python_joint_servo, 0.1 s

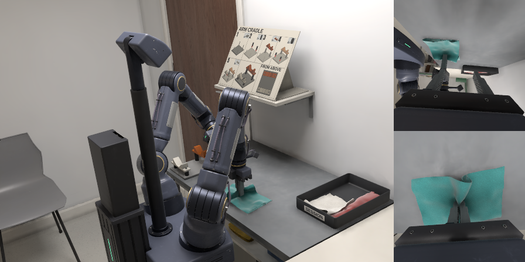R joints -41 44 -2 108 -21 43 54, 359 38 29, 0 0 -100, 5 -100 0, 3. L joints -9 31 -43 100 49 83 39, 429 208 135, 0 -81 -59, 100 0 0, 66. Torso joints 430. Base. Camera -540 -1269 913, 46 82 -35, 85 -52 -11
right.servo_j([-0.708, 0.773, -0.032, 1.880, -0.371, 0.747, 0.940])
right.gripper.move(0.003)
left.servo_j([-0.157, 0.538, -0.743, 1.751, 0.849, 1.454, 0.687])
left.gripper.move(0.066)
torso.move(0.430)
base.move(0.000, 0.000, 0.000)

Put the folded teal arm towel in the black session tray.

right.servo_j([-0.711, 0.749, -0.025, 1.873, -0.362, 0.781, 0.933])
